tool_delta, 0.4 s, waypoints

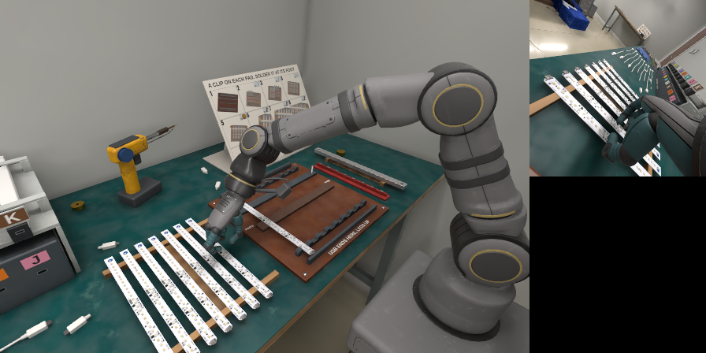R -71 423 418, 0 100 0, -73 0 -69, 10, tips 15 23 90, 14 56 92, 5 36 62. Base. Camera 450, 1 52 85, 100 -2 0

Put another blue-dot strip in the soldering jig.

R499497529500500501501t500500500i500499499m500500499 B500500500
